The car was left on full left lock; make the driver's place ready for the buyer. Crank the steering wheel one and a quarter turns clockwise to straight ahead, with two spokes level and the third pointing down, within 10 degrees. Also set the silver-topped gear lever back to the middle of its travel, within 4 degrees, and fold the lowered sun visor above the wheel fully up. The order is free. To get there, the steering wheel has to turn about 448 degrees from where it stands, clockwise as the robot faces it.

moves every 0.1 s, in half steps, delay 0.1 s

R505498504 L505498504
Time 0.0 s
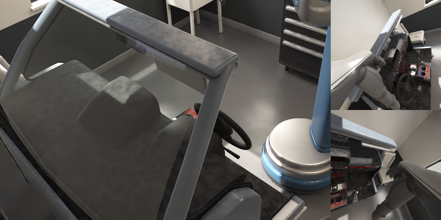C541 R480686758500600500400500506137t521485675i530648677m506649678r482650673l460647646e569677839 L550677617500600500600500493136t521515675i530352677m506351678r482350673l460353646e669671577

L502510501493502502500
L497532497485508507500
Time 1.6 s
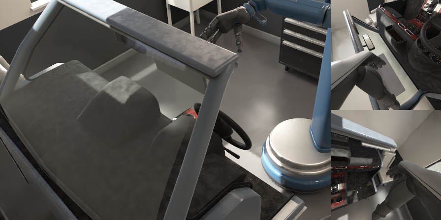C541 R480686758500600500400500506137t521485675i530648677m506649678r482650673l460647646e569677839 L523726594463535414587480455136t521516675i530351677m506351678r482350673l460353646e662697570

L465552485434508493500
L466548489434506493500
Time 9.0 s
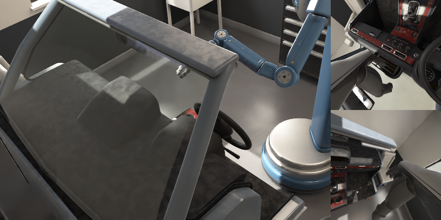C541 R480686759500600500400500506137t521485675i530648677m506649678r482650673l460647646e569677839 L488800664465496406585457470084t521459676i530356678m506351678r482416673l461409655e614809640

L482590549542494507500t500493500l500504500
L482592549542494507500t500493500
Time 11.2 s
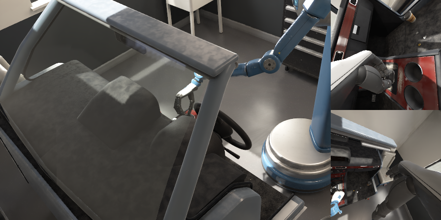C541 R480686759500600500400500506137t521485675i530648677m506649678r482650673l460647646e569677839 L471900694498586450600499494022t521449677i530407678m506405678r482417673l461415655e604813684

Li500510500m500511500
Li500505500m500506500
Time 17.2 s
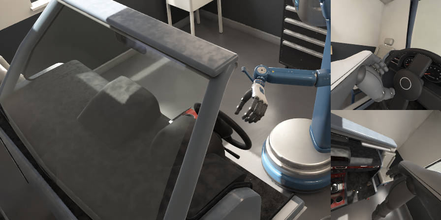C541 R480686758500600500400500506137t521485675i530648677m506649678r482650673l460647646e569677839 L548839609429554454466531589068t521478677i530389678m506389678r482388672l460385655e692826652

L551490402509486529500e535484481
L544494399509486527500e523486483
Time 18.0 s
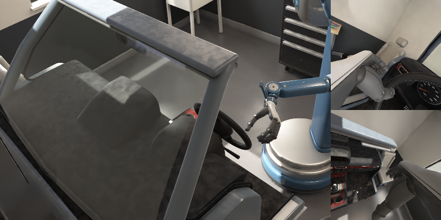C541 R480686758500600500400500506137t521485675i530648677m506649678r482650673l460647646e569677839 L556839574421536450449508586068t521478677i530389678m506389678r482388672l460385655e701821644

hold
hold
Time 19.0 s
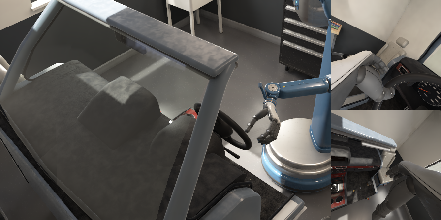C541 R480686758500600500400500506137t521485675i530648677m506649678r482650673l460647646e569677839 L556840574422536449448508585068t521478677i530389678m506389678r482388672l460385655e700821644

L477508487t500492500i500506500m500507500r500506500l500505500
L466510481t500489500i500509500m500510500r500509500l500509500
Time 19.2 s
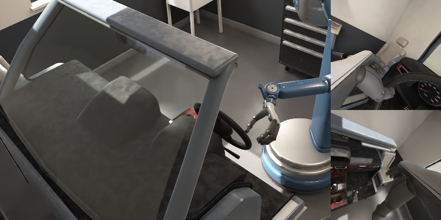C541 R480686759500600500400500506137t521485675i530648677m506649678r482650673l460647646e569677839 L555840574422536449448508585067t521478677i530390678m506390678r482389672l460386655e699821644

L466512481t500489500i500510500m500511500r500510500l501510500e454506487
L470510483t500490500i500511500m500511500r500511500l501511500e459504485
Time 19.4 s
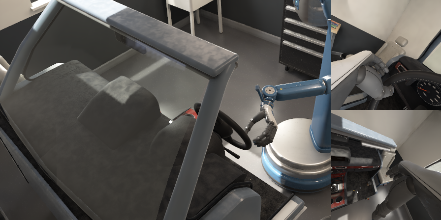C541 R480686759500600500400500506137t521485675i530648677m506649678r482650673l460647646e569677839 L551842571422536449448508585051t521469677i530397678m506398678r482396673l460393655e695822644

L478508485t500490500i500511500m500510500r500511500l500511500e464502489
L486502491t500502500i500511500m500510500r500511500l500511500
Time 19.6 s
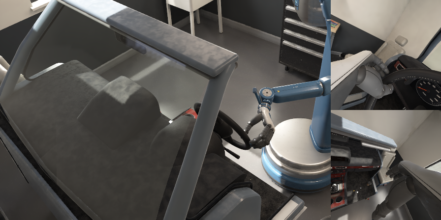C541 R479686758500600500400500506137t521485675i530648677m506649678r482650673l460647646e569677839 L547843569422536449448508585039t521464677i530404678m506405678r482403673l461399655e691822642

L495500496i500511500m500511500r500511500l500511500
Li500507500m500506500r500510500l500506500
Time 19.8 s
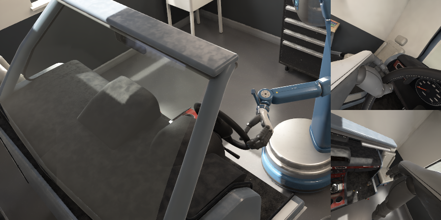C541 R479686758500600500400500506137t521485675i530648677m506649678r482650673l460647646e569677839 L546844568422536449448508585032t521464677i530411678m506411678r482410673l461407655e689822641

Li500505500m500506500r501505500l500506500
Lt500494499i500502499m500501499r501505500l500506500
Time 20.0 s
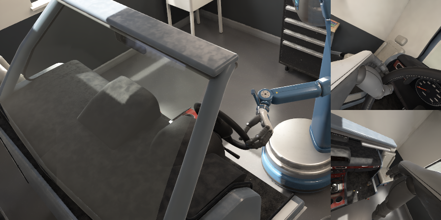C541 R480686759500600500400500506137t521485675i530648677m506649678r482650673l460647646e569677839 L546844568422536449448508585030t521466677i530415678m506415678r482415673l461411655e689822641

Lt501484497i500506498m500503498
L501496503t502474494i499511496m500505497r500503500
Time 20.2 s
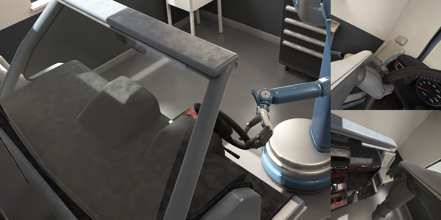C541 R480686758500600500400500506137t521485675i530648677m506649678r482650673l460647646e569677839 L546844567422536449448508585026t521464676i530416678m506416678r483418673l461415655e689822641

L501492503t503469490i499515494m500508496r500504498
L496478500492504493500t503471491i499515494r500505498
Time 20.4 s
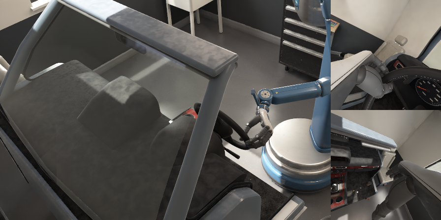C541 R480686758500600500400500506137t521485675i530648677m506649678r482650673l460647646e569677839 L545844568422537449449508585023t521460676i530417678m506416677r482418673l461417655e689822641

L487458500482510485500t503470491i499518494m501511496r501506498l500503500
L472432500469516474500r501505498e487476442
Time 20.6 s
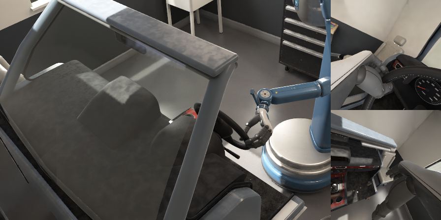C541 R479686758500600500400500506137t521485675i530648677m506649678r482650673l460647646e569677839 L545843568422537449449511586021t521459676i530417677m505417677r482419673l461417655e689822641

L459416506462520465500e481466425
L443406515453524459500m500510496e472458413
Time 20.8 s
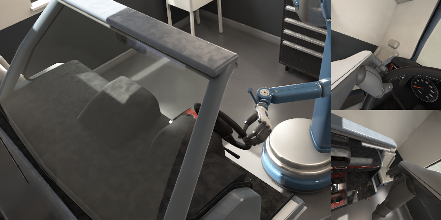C541 R480686758500600500400500506137t521485675i530648677m506649678r482650673l460647646e569677839 L542835567424540449458529586021t521459676i530417678m506417678r482419673l461419655e688820635

L432404528448528455500e465452410
L422410544445530452500e458450412
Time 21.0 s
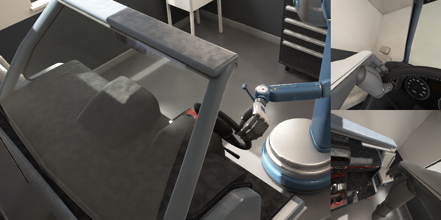C541 R480686758500600500400500506137t521485675i530648677m506649678r482650673l460647646e569677839 L536827568426543448471549582020t521459676i529417678m506417678r482419673l461420655e687815627

L416420554445530452500e450448417
R502498505 L414436566447530453500e442448425
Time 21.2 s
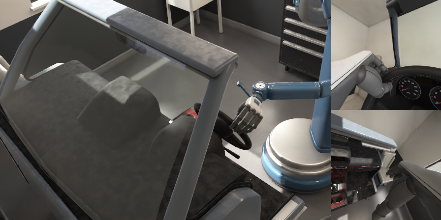C541 R480686758500600500400500506137t521485675i530648677m506649678r482650673l460647646e569677839 L530820571428545447484564575020t521458676i529417678m506417678r482419673l461420655e683810618

L412450576447532453500e438448432
L413468585448532451500e434450442
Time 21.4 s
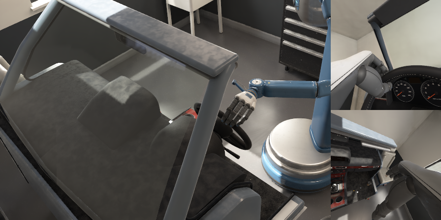C541 R480686758500600500400500506137t521485675i530648677m506649678r482650673l460647646e569677839 L520812579432547444508581558019t520458676i529418678m505417678r482418673l461420655e678805610

L417484591448532451500e431454451
L422500597450532452500e429458461
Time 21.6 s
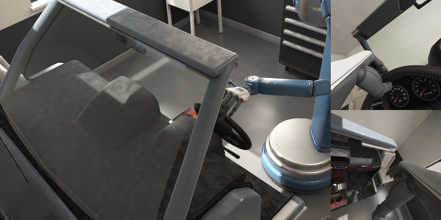C541 R480686758500600500400500506137t521485675i530648677m506649678r482650673l460647646e569677839 L513809585434547442524587544018t520457675i529418678m505417678r482418673l461420655e671800604

L427516601450532452500e429464472
L434532604450532452500t505475492m501510496e432470481
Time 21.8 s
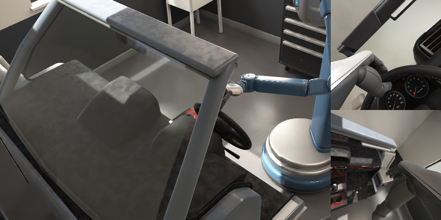C541 R480686758500600500400500506137t521485675i530648677m506649678r482650673l460647646e569677839 L503809596437547438547586518017t520456675i529418678m506418678r482418673l461420655e664795599

R504498506 L443546603450532452500t505473492i499520493m501512496r501506497l500502500e434476488
L454562600450532450500
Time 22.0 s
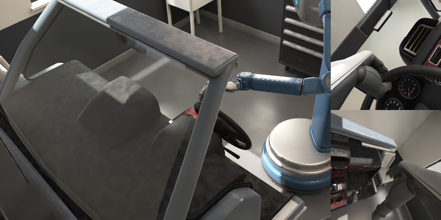C541 R480686758500600500400500506137t521485675i530648677m506649678r482650673l460647646e569677839 L496813605439545435562578497016t520456675i529418678m506418678r482418673l461420655e657792598

L465574596450532450500
L477588590450534450500
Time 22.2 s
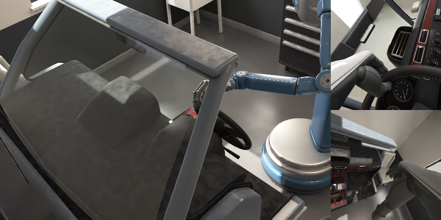C541 R480686759500600500400500506137t521485675i530648677m506649678r482650673l460647646e569677840 L492817612441544432571567481015t520456675i529419678m506419678r483418672l461421655e650790597

L488596583450532450500
L503606573450532450500t505472491r500504498l500501500e448486502
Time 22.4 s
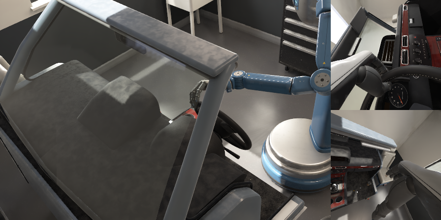C541 R480686759500600500400500506137t521485675i530648677m506649678r482650673l460647646e569677840 L489825620441541430579548462015t520456675i529419678m506420678r483419672l461422655e645789597

L515610563451532448500e450484503
L528614551451530448500e454484502
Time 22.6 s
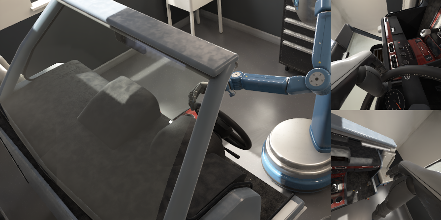C541 R480686759500600500400500506137t521485675i530648677m506649678r482650673l460647646e569677839 L488838628441536428580519443015t520455675i529419678m506420678r482419672l461422655e640788597

L539616540451530448500e457486506
L552616526451530448500e463484503
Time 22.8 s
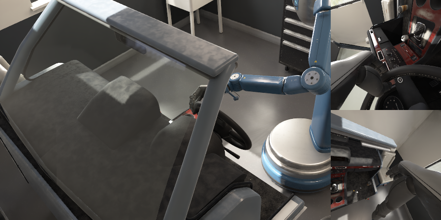C541 R479686759500600500400500506137t521485675i530648677m506649678r482650673l460647646e569677839 L489846631440533427577499437015t520455676i529419678m506420678r482419672l461423655e635786598

L562612512451528448500e465484502
L573606497449528447500
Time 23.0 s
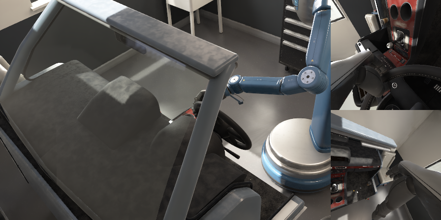C541 R479686759500600500400500506137t521485675i530648677m506649678r482650673l460647646e569677839 L494860634438529427565467432015t520455676i529419678m506420678r482419672l461423655e632784598

L580600485449528447500
L588588471449526447500
